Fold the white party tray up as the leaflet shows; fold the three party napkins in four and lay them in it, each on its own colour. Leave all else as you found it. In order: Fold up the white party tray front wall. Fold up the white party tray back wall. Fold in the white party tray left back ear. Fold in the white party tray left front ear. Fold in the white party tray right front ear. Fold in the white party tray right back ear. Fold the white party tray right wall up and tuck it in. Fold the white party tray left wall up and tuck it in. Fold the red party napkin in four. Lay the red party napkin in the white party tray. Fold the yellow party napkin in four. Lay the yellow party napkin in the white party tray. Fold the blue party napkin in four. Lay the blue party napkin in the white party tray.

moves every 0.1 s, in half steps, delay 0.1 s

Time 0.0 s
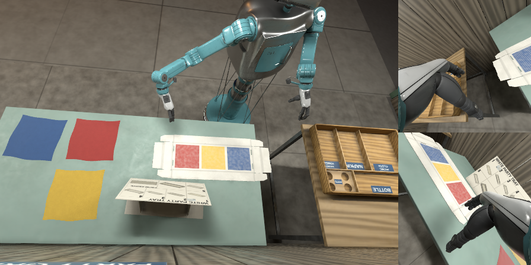C564 R490784417500600500536500407096t515488623i521606624m504606625e524746491 L664742408500600500464500593096t515512623i521394624m504394625e691740474

hold
B499496496
B497486485
B494472471
B491460459
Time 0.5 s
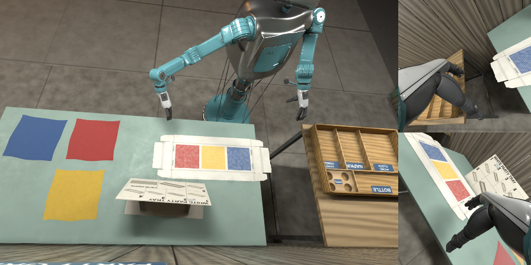C564 R484783420499600500533500406096t515488623i521606624m504606625e521746492 L657742406499600500466500594096t515512623i521394624m504394625e687740473

B488450449
B486444442
B485441438
B485442439
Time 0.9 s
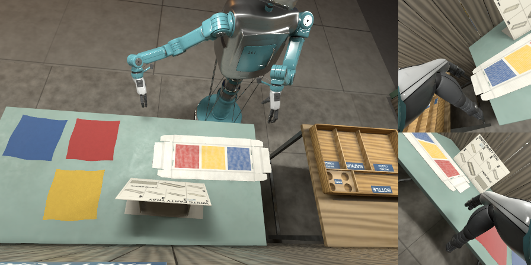C564 R446784442500600500518500402096t515488623i521606624m504606625e497746506 L615742401500600500482500598096t515512623i521394624m504394625e659740462

B487447444
B489455453
B492466464
B495478476
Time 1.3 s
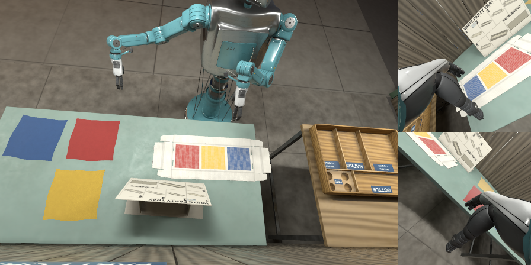C564 R413784471500600500502500400096t515488623i521606624m504606625e472746527 L573742403500600500498500600096t515512623i521394624m504394625e624740456

B498491490
hold
hold
hold
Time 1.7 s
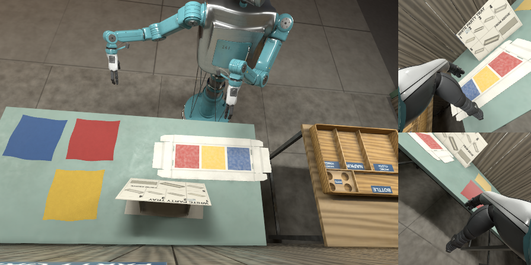C564 R408784476500600500499500400096t515488623i521606624m504606625e467746533 L566742404500600500501500600096t515512623i521394624m504394625e616740456

hold
hold
hold
hold
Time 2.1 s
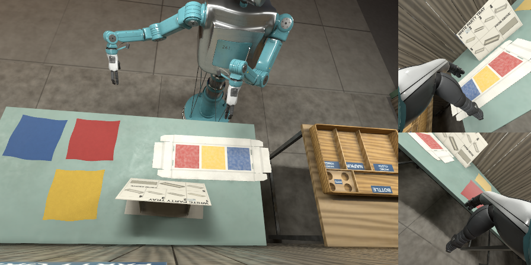C564 R408784476500600500499500400096t515488623i521606624m504606625e467746532 L566742404500600500501500600096t515512623i521394624m504394625e616740456

R500504500 L500504500e507500493
R500516500e499512503 L500516500e523504480
R500532500e499524506 L501532497e532512469
R500546500e498534504 L501546497e537520466
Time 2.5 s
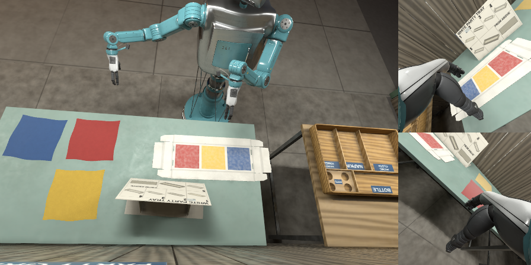C564 R408786476500600500499500400096t515488623i521606624m504606625e467747533 L566745404500600500501500600096t515512623i521394624m504394625e618740454

R500556500e501540502 L499558498e538526467
R500550500e500540500 L500552500e529526471
R500544500e500540500 L500544500e523526473
R499542498e500540500 L500542500e520524472
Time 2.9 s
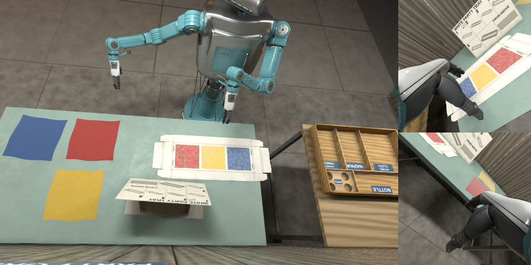C564 R408797476500600500499500400096t515488623i521606624m504606625e467754533 L566756404500600500501500600096t515512623i521394624m504394625e625745447

R500542500e500540500 L500542500e520522472
R500542500e500538500 L500542500e522518471
R500540500e500538500 L500538500e522510468
R500532500e498536501 L501528502e522500464
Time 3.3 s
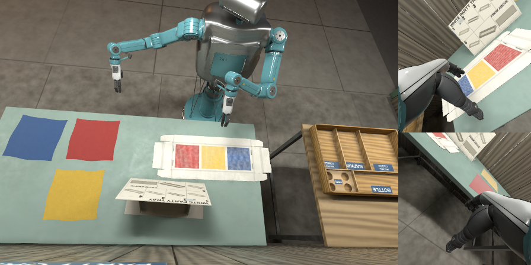C564 R408806476500600500499500400096t515488623i521606624m504606625e467763533 L566765404500600500501500600096t515512623i521394624m504394625e629750441

Re499522503 L501512502e521482467
Le516478480
hold
hold
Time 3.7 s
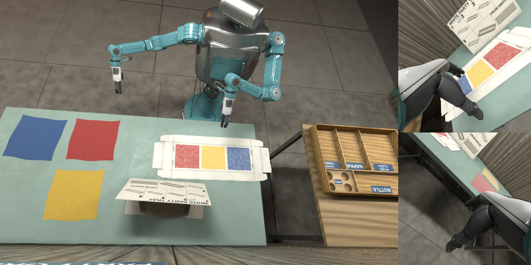C564 R408809476500600500499500400096t515488623i521606624m504606625e467768533 L566767404500600500501500600096t515512623i521394624m504394625e633748435

hold
R500502500
E505500
E527499
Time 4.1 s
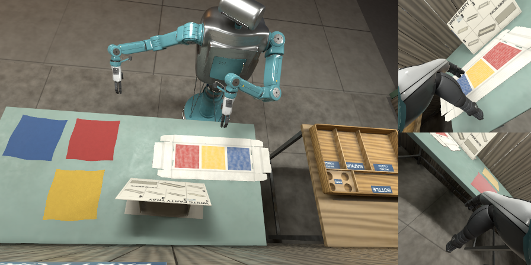C564 R408809476500600500499500400096t515488623i521606624m504606625e467768533 L566767404500600500501500600096t515512623i521394624m504394625e634748435

E558497
E588495
E604494
E600494
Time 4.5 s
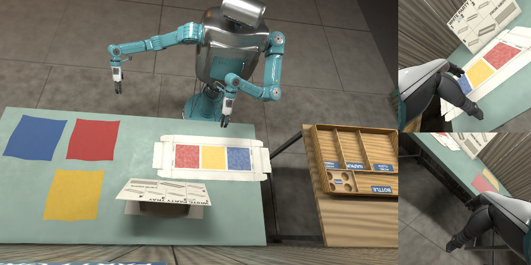C564 R408809476500600500499500400096t515488623i521606624m504606625e467768533 L566767404500600500501500600096t515512623i521394624m504394625e634748435

E577495
hold
hold
hold
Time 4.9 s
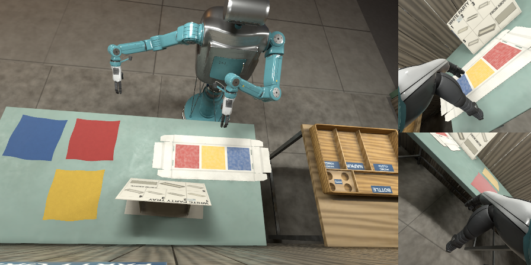C564 R408809476500600500499500400096t515488623i521606624m504606625e467768533 L566767404500600500501500600096t515512623i521394624m504394625e634748435

hold
hold
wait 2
R518488492500498500500t500504501i500495501m500495500 L514506500500502500500e522494496
R538476484500496500500t500510501i500490501m500489500 L532512500498504500500e548486494
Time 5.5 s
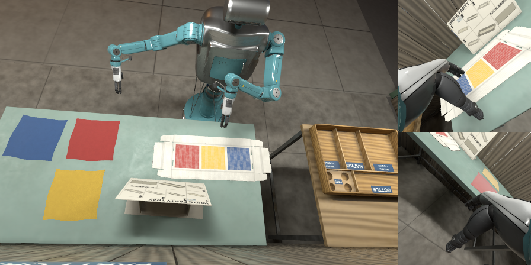C564 R408809476500600500499500400096t515488623i521605624m504606625e467768533 L566767404500600500501500600096t515512623i521394624m504394625e634748435

R560462474500494500500t500510501i500488501m500488500 L554518500496508500500e576482496
R576452466500492500500t500513500i500488500m500488500 L566522502496510502500e588490506
R584450462500492500500t500512500i500489500m500488500 L572526504498510502500e590504518
R582450462500492498500t500512500i500489500m500488500 L570526506498510500500
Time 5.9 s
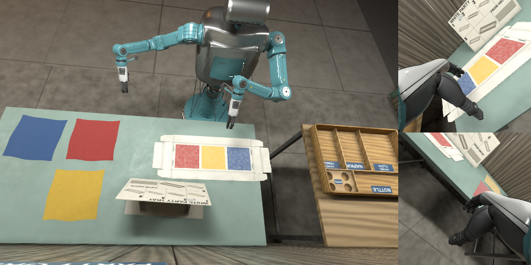C564 R421800470499600500504500400074t515502624i521590626m504592625e470769537 L578771404499600497506503600096t515512623i521394624m504394625e648745435

R580452460500492498500t500513500i500489500m500488500 L568526506498510500500
R580454458500492498500t500512500i500489500m500488500 L566526506496510500500
R580460454500492498500t500510500i500488500m500488500 L564526506496508500500
R580466454498490498500t500509500i500487500m500488500 L562526510496508500500
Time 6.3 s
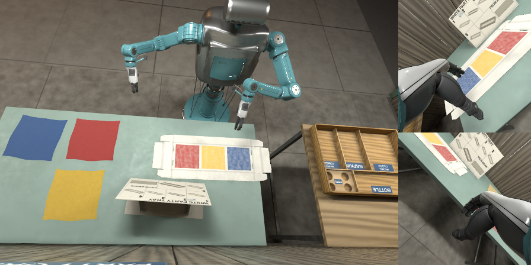C564 R438790462499600501509501400045t515517624i521576626m504576625e472770537 L592777405499600495514505599096t515512623i521394624m504394625e665748441

R582476454498490500500t500509500i500487500m500488500 L560526510496510502500
R582484456500492500500t500510500i500487500m500488500 L558526512498510502500
R584494456500492498500t500511500i500493500m500494500 L558526512498510500500
R584500456498492498500t500510500i500495500m500494500 L556526510496510500500
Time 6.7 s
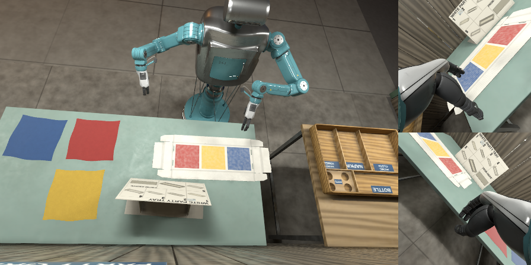C564 R456786452499600501516501401019t515527625i521561626m504562626e471771534 L605782407497600493520508598096t515512623i521394624m504394625e680749451

R584500452496492498500t500504499i500495499m500497499 L554526512496510500500
R584498446496492498500t501515494i499488495m500492497 L552526514496510502500
R586500444498492498500t500501500i500499500m500499500e492514450 L550526514496510502500
R586502444498492498500t501508498i500496498m500498499 L550528516496510500500
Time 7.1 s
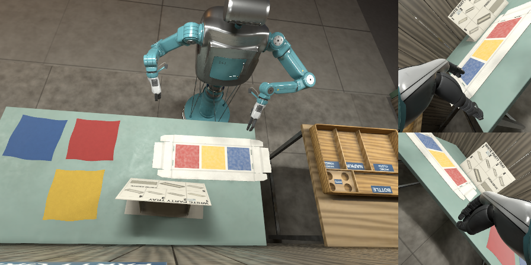C564 R474786441500600499521499402000t516540622i521552623m504555624e469773528 L616788410496599489528511595096t515512623i521394624m504394625e692747462

R586502446496492498500t502513495i500493497m500497498 L546528516496510500500
R586500446496492498500t500497501i500504501m500502501 L544530516496510502500
R588498444496494498500m500503502 L544530518496510502500
R588498442496494498500e512516418 L546530524496510502500
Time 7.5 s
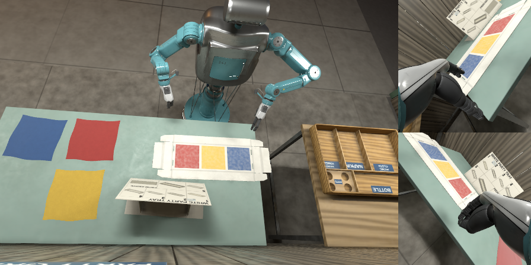C564 R492786429501600497526497404000t515541622i521554624m504555624e468775515 L625794413495599487535514593096t515512623i521394624m504394625e701744474

R586502442496492498500e524520416 L546528532494512504500
R584504440498492498500e534520416 L548528538492512506500
R584504440498492498500 L548528546492512504500
R584504440496492500500 L546528550494512504500
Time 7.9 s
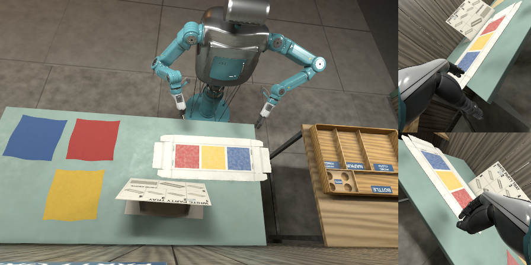C564 R510786417502600496531496405006t515536624i521557625m504557625e472778497 L635799420491598482542520589096t515512623i521394624m504394625e708737486

R580504442496492500500 L544528554494512504500
R578502442496494498500 L542528556492512504500
R572502444496494498500 L536528558494512504500
R568502444496492498500 L532528556494512504500
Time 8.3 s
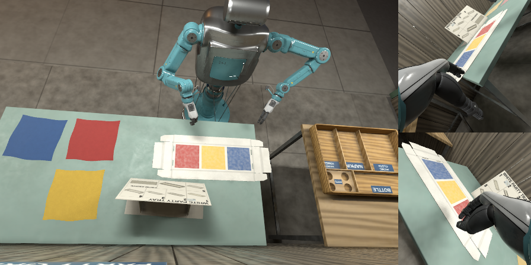C564 R527787404502600494536494407006t515536624i521557625m504557625e482780481 L644805431487597478549526583096t515512623i521394624m504394625e712727497

R564502444498492498500 L526528552494512504500
R564502442498494498500 L522528550494512504500
R566508440496494498500 L518528550494512504500
R566516438498494500500 L514530552494512504500
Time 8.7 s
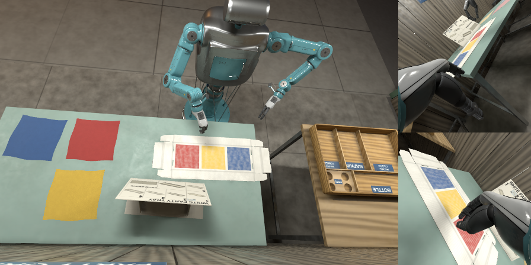C564 R540788392503600493541492409006t515536624i521557625m504557625e492779469 L649811442482595475555531578096t515512623i521394624m504394625e712722501

R564524436498494500500 L504532550492512506500
R560532436498494500500e542482460 L494532546490508508500
R556544434e530474458 L480534542490506508500
R554554432498496498500e520464454 L472538538490506508500
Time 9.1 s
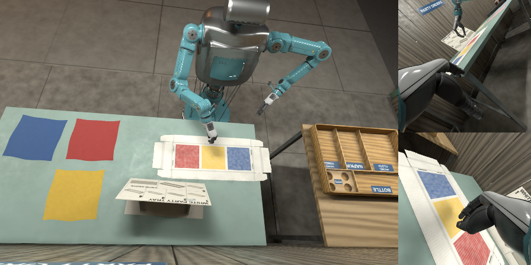C564 R554793379503600493545492411006t515536624i521557625m504557625e502776459 L649818452476593471558538572096t515512623i521394624m504394625e712723502

R554560430498494498500e522458450 L462540536490506510500
R552562430500494498500e544458454 L452538534490506510500
R546556438e558466464 L452532528492506508500
R538546454498498498500 L460524522494504506500
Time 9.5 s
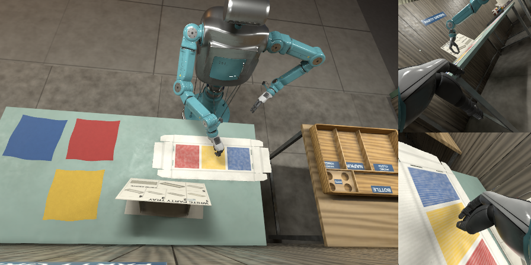C564 R565806364504600494548493413006t515536624i521557625m504557625e509768449 L641825459468588465559547566096t515512623i521394624m504394625e711735501

R524530472 L474518516496502502500
R510514488 L488508508
hold
R498502500500500500500
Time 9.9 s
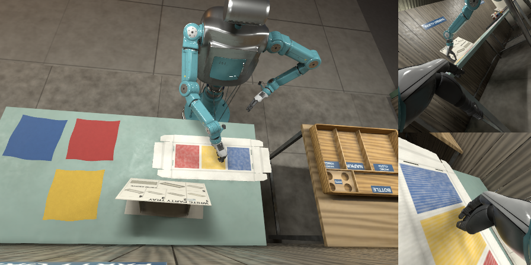C564 R569811359504600493549492413006t515536624i521557625m504557625e518763445 L636828462467587463559550564096t515512623i521394624m504394625e709741501

hold
hold
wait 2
R498506500
R498514500
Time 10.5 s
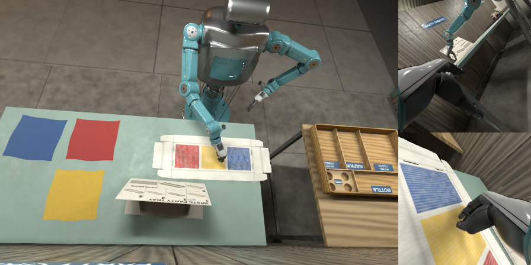C564 R569811359504600493549492413006t515536624i521557625m504557625e518763445 L636828462467587464559549564096t515512623i521394624m504394625e709741501

R500516500
R502512500
R502510500
R500508500
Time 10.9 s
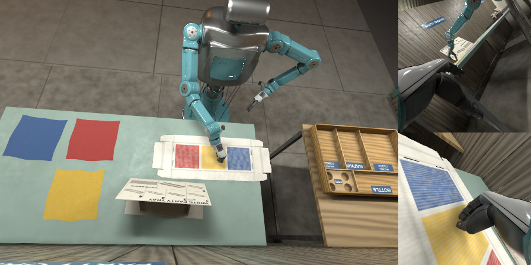C564 R569814359504600493549492413006t515536624i521557625m504557625e518764445 L636828462467587464559549564096t515512623i521394624m504394625e709741501

R500506500
R500508500t500500501
hold
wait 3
R502510510
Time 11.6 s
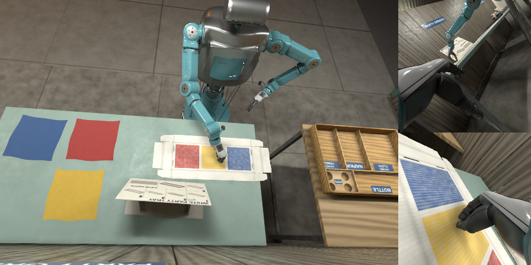C564 R569814359504600493549491413006t515536625i521557625m504557625e519764445 L636828462467587464559549564096t515512623i521394624m504394625e709741501

R506510518
R512510530
R514508536
R514508540t502496501
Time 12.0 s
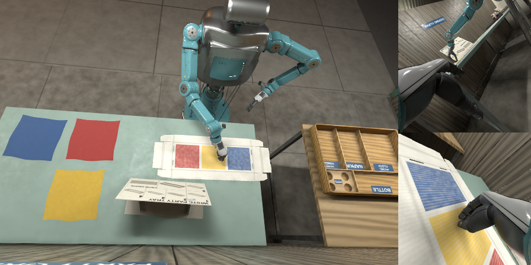C564 R571814363504600492549491413003t514540624i521557625m504557625e518766447 L636828462467587464559549564096t515512623i521394624m504394625e709741501

R514508542t502495501
R514508544t502494501
R512506542
R512506542t502493502
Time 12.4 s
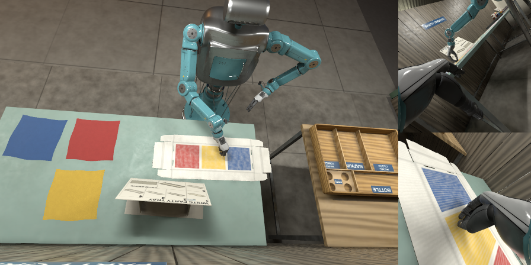C564 R574814371504600492549491413003t514539623i521557625m504557625e515771452 L636828462467587464559549564096t515512623i521394624m504394625e709741501

R512506540t502493502
R510506534
R508506526t502494502
hold
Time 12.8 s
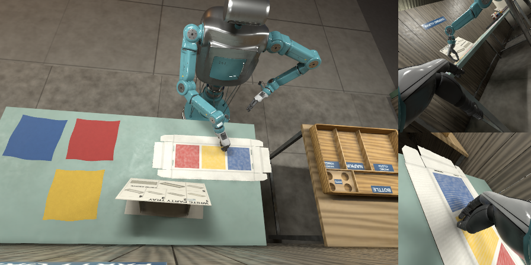C564 R576814378504600492549491413005t515537624i521557625m504557625e514775456 L636828462467587464559549564096t515512623i521394624m504394625e709741501

R500506506t502495501
hold
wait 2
R498498500t502489501i500506500m500506500
R498490496502500502500t502481500i500512500m500511500
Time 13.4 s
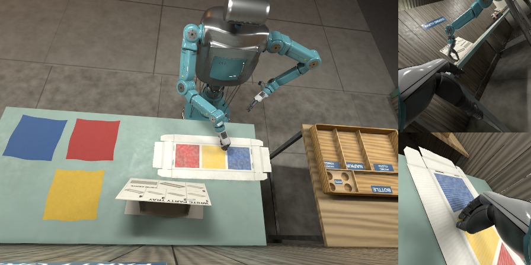C564 R576814379504600492549491413006t515536624i521557625m504557625e514776457 L636828462467587464559549564096t515512623i521394624m504394625e709741501

R496482490504500502500t501475499i500516500m500516500
R496476484504500502500t499482499i500518500m500517500
R494484482504500502500t498487500i500518500m500518500
R490492480504500502500t498489500i500518500m500518500
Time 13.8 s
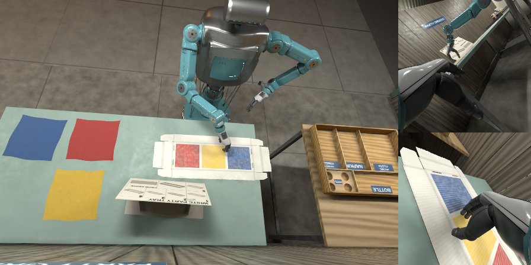C564 R575811377503600495549494413045t517513624i521573625m504573625e514774454 L636828462467587464559549564096t515512623i521394624m504394625e709741501

R486498476504500502500t499487500i500518500m500518500
R484500472504500502500t500484500i500517500m500518500
R484500470504500502500t500485499i500512500m500516500
R484500470504500502500i500508498
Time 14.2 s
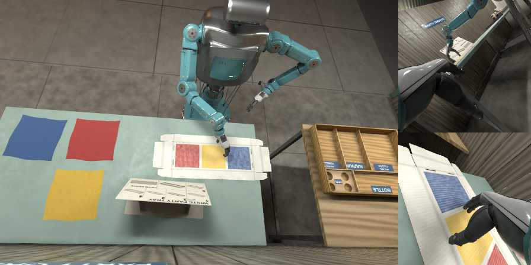C564 R573810372502600498549497413084t515497624i521597626m504596626e515770451 L636828462467587464559549564096t515512623i521394624m504394625e709741501

R486504474502500502500
R488510476502500502500
R492512482
R494510486
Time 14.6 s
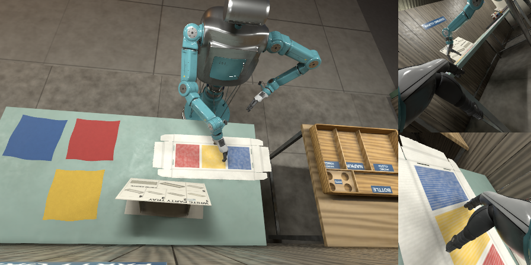C564 R570811367500600500549500413096t515488623i521601626m504606626e517766447 L636828462467587464559549564096t515512623i521394624m504394625e709741501

R496508494
hold
hold
hold
R500506500
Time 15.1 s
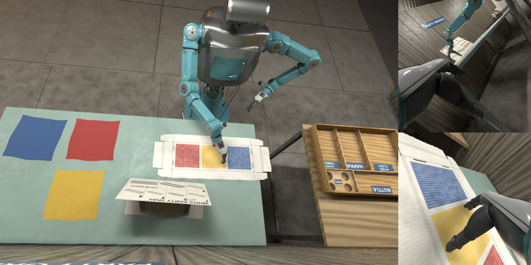C564 R569812365500600500549500413096t515488623i521601626m504606626e518765446 L636828462467587464559549564096t515512623i521394624m504394625e709741501

R500512500
R500514502
R500512502
R500508502
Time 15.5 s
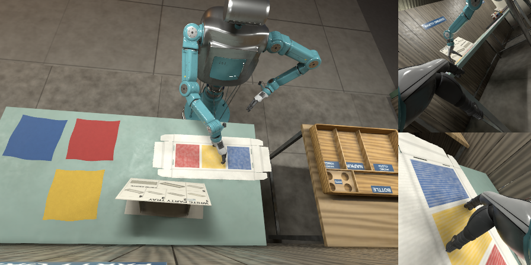C564 R569814365500600500549500413096t515488623i521601626m504606626e518765446 L636828462467587464559549564096t515512623i521394624m504394625e709741501

R500510502
hold
Rm501501500
hold
hold
